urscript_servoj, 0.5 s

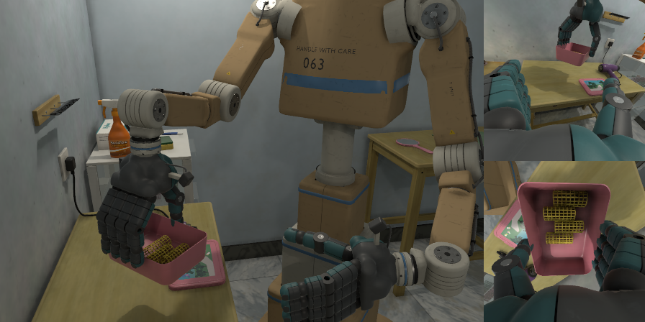R joints 52 4 55 8 -101 12, 667 -144 194, 6 0 -100, 100 2 6, 130, tips 0 -79 182, 43 77 184, 14 77 184, -14 77 184, -43 77 184. L joints 13 19 65 109 -66 -1, 578 153 170, 46 -88 -8, -87 -47 16, 156, tips 0 97 180, 43 -94 184, 14 -94 184, -14 -94 184, -43 -94 184. Torso joints 631. Camera 1136 425 626, -76 -54 -36, -57 82 -1
servoj([0.9136, 0.0625, 0.9602, 0.1421, -1.7645, 0.2052]) # right
rq_move(42) # right
set_thumb([0.000, -0.079, 0.182]) # right
set_index([0.043, 0.077, 0.184]) # right
set_middle([0.014, 0.077, 0.184]) # right
set_ring([-0.014, 0.077, 0.184]) # right
set_little([-0.043, 0.077, 0.184]) # right
servoj([0.2303, 0.3309, 1.1377, 1.9028, -1.1542, -0.0150]) # left
rq_move(0) # left
set_thumb([0.000, 0.097, 0.180]) # left
set_index([0.043, -0.094, 0.184]) # left
set_middle([0.014, -0.094, 0.184]) # left
set_ring([-0.014, -0.094, 0.184]) # left
set_little([-0.043, -0.094, 0.184]) # left
set_torso([0.631])

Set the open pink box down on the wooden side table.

servoj([0.8069, 0.1524, 1.0862, 0.1821, -1.8028, 0.5013]) # right
rq_move(66) # right
set_thumb([0.000, -0.054, 0.185]) # right
set_index([0.043, 0.066, 0.185]) # right
set_middle([0.014, 0.066, 0.185]) # right
set_ring([-0.014, 0.066, 0.185]) # right
set_little([-0.043, 0.067, 0.186]) # right
servoj([0.2278, 0.3366, 1.1368, 1.9130, -1.1608, -0.0192]) # left
set_thumb([0.000, 0.096, 0.180]) # left
